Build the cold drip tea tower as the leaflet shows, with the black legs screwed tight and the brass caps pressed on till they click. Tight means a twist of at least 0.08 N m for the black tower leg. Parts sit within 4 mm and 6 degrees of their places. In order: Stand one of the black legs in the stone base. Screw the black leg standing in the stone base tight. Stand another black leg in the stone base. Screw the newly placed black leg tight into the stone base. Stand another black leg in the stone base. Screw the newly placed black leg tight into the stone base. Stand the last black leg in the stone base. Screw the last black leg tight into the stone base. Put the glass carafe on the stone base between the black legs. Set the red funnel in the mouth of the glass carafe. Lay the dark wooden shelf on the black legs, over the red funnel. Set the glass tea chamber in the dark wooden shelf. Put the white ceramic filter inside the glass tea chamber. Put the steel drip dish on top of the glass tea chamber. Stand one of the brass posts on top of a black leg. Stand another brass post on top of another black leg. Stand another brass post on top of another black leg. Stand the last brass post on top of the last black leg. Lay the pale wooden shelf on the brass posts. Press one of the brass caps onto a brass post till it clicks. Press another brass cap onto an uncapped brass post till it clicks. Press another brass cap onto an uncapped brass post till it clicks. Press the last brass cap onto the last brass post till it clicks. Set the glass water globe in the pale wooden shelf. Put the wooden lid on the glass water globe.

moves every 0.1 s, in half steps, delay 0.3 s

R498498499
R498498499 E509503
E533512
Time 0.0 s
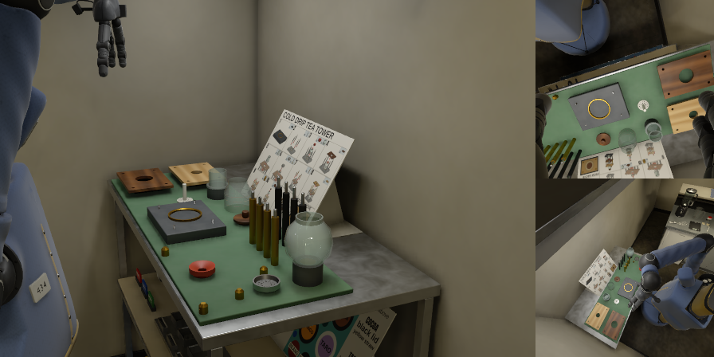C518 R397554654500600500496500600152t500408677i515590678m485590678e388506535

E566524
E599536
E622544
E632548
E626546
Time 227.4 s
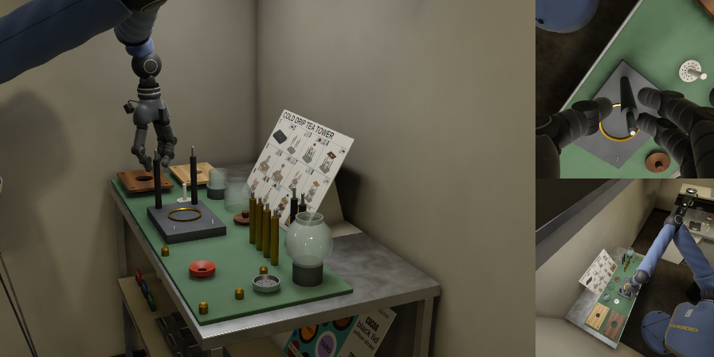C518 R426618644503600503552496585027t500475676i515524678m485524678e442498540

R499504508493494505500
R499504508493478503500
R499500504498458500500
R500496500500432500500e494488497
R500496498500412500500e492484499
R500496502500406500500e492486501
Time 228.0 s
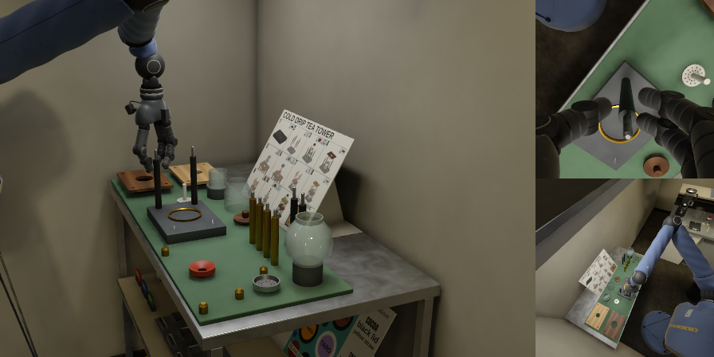C518 R426619645500600500542500591027t500475676i515524678m485524678e442498543

R500498502500406500500e492488501
R500498502500406500500e494486501
R500498502500404500500e493486503
R499498504500404498500e493486505
R499496504500404498500e491486504
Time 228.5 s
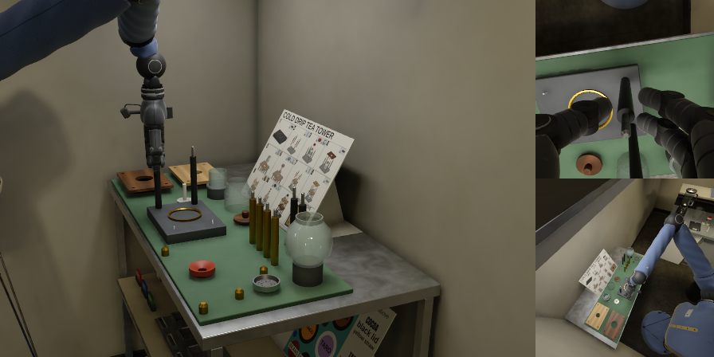C518 R426618645500600500462500592027t500475676i515524678m485524678e440493544

R497496504500406500500e491486504
R497498504500406500500e491488504
R499498504500406500500e491486504
R499496504500406500500e491486504
R497498504500404500500e493486507
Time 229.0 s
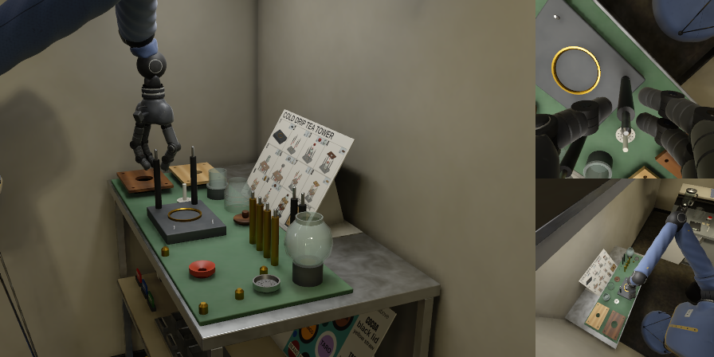C518 R426619645500600500404500528027t500475676i515524678m485524678e437488546

R495498503500406500500e491486506
R495498503500406500500e491484506
R495498503500404498500e491484506
R495496503500404498500e491484506
R495498503500406500500e489486506
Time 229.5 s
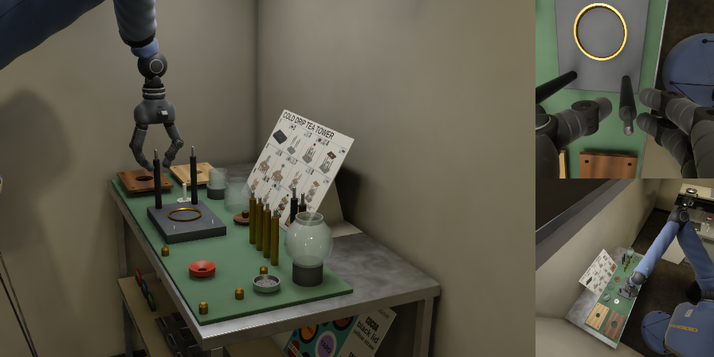C518 R426618646500600500418500442027t500475676i515524678m485524678e434483548

R496498501500406500500e489486504
R496498501500404500500e489484506
R496496501500406500500e489484506
R493496503500406500500e489484506
R494498501500404500500e489484506
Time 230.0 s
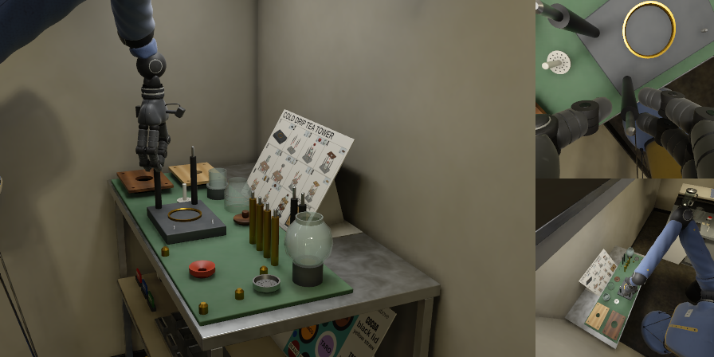C518 R426619646500600500494500400027t500475676i515524678m485524678e430478551

R496498499500404500500e487484506
R498498500500406500500e487484506
R496496499500406500500e487486506
R496498499500406500500e487486506
R498498500500410500500e487486506
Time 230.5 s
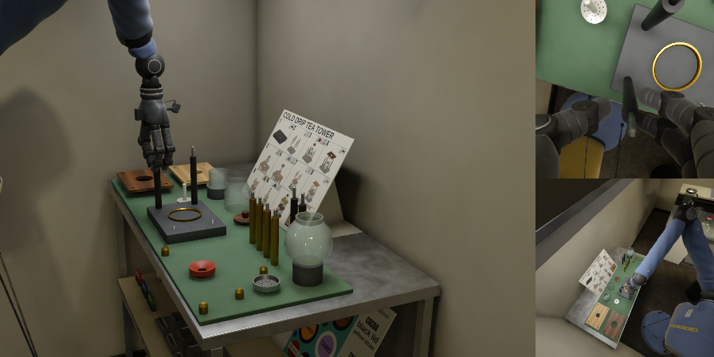C518 R426618646500600500575500433027t500475676i515524678m485524678e426472553

R498498498500426500500e491488506
R498496500500448500500e495492503
R498496502500474500500e500498500
Re502504498
hold
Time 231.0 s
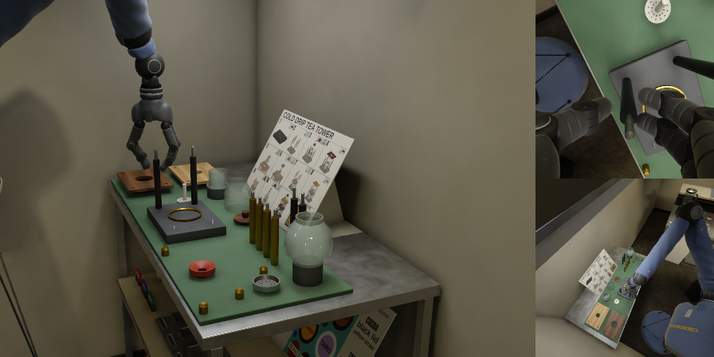C518 R426618646500600500600500506027t500475676i515524678m485524678e422468555

hold
R498498498t500504500i500495500m500495500
R499498496
Rt500504500i500495500m500495500
Rt500504500i500495500m500495500
